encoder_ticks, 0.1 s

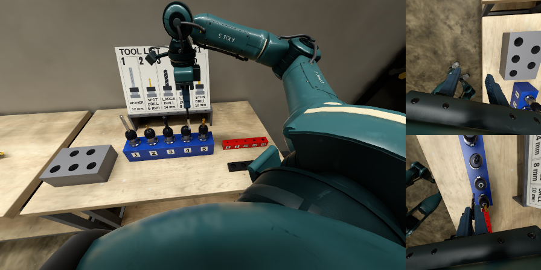R joints 101 57 -82 108 -78 105 -3, 421 -261 1088, -1 0 -100, 83 -56 -1, 7. L joints 86 48 -69 92 -92 108 -97, 493 267 1051, 0 0 -100, 64 -77 0, 50. Torso joints 404. Base. Head -40 46. Camera 91 -52 1334, 53 -45 -72, -64 -76 0
3194,2700,1120,3277,1155,3241,2010,7,3023,2596,1260,3099,997,3273,948,50,404,0,0,2048,1591,2568

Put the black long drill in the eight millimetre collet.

3183,2668,1115,3214,1130,3233,1974,0,3023,2597,1260,3099,997,3273,947,50,404,0,0,2048,1592,2568
